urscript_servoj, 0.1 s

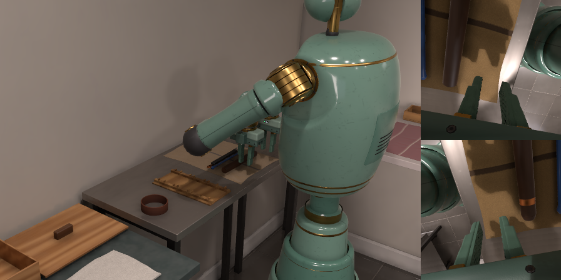R joints 63 29 -92 127 95 -113 45, 277 -77 922, 0 0 -100, 100 -1 0, 26. L joints 52 26 -82 125 97 -126 46, 279 66 921, 0 0 -100, -100 1 0, 26. Torso joints 405. Base. Camera -624 1520 1728, 54 -74 -40, -80 -60 3
servoj([1.0960, 0.5058, -1.6106, 2.2097, 1.6511, -1.9652, 0.7797]) # right
rq_move(196) # right
servoj([0.9143, 0.4556, -1.4319, 2.1785, 1.6923, -2.1958, 0.8029]) # left
rq_move(195) # left
set_torso([0.405])
set_base([0.000, 0.000, 0.0000])

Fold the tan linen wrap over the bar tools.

set_base([0.000, 0.000, -0.0001])
